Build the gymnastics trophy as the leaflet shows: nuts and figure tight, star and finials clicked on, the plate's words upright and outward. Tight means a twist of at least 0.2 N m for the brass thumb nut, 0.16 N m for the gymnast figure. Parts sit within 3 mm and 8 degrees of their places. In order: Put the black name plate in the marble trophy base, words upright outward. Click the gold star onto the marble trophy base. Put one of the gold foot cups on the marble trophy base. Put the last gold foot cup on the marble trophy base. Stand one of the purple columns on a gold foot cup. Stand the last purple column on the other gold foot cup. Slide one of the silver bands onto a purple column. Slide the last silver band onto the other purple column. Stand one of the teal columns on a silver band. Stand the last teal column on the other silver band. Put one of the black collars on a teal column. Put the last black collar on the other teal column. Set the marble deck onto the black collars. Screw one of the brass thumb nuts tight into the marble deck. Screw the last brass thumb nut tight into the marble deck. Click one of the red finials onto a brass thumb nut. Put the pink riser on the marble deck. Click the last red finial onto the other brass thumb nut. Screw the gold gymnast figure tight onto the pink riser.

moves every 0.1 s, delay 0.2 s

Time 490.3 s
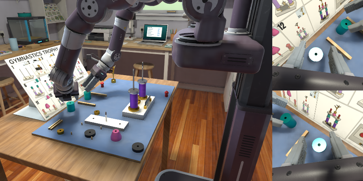C524 R431605489436571470458500591054e498501501 L421605461482571568597500525054e469506413

L501500500
L501501500
L501504500
L501507500
L502509500
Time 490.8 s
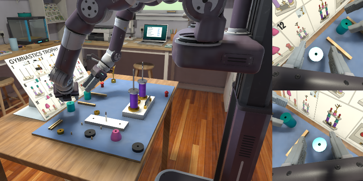C524 R432605489436571471458499591054e498501501 L420606461482571568597500525054e469507413

L502509500
L502510500
R501499500 L501509501
L501508501
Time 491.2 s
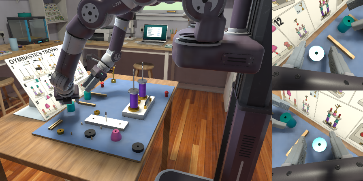C524 R432605489436571471458499591054e498501501 L421609461482571568597500525054e469511413

L501505500
L501503500
L501501500500499500500
R501499500 L501500500
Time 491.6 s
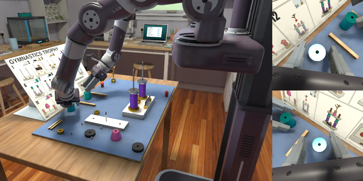C524 R432605489436571471458499591054e498501501 L421613461482571568597500525054e469515413

hold
hold
L501499500500500500460
L501499500500500500460
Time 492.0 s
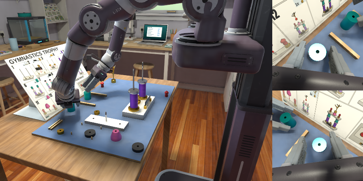C524 R432605489436571471458499591054e498501501 L421614461482571568597500526054e469515413

L502499500500500500460
L502499500500500500490
L501499500500500500490
L501499500500500500490
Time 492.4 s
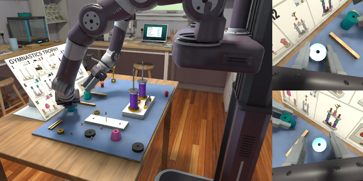C524 R432605489436571471458499591054e498501501 L421614461482571568597500526034e469515413

hold
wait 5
L502499501
hold
hold
